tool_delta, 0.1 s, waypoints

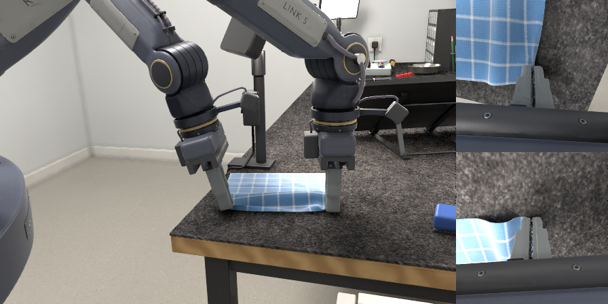R 150 280 611, 0 100 0, -14 0 -99, 2. L -19 278 634, 26 97 -3, -13 0 -99, 2. Camera 297, -1 30 96, 100 5 0

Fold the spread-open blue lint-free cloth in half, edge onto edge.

R494531474500500499498 L499531482500499500499
